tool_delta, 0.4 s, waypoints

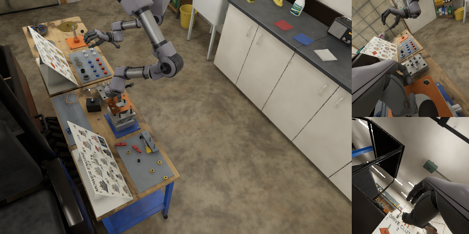R -470 971 1316, -77 33 -55, -18 -93 -31, 30, tips 15 24 125, 22 69 125, 5 70 125, -13 69 122, -33 70 109. L -254 1090 976, 7 100 0, 61 -4 -79, 12, tips 15 -26 109, 22 -62 110, 5 -43 69, -11 -41 61, -27 -38 55. Base. Camera 1256, 7 78 62, 100 -9 0

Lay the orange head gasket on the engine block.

R500500500501499500501t500500500i500500500m500499500r500501500l500500500 L500499510500500500488t501497498i500504498m500500500r500501501l500500500 B500500500
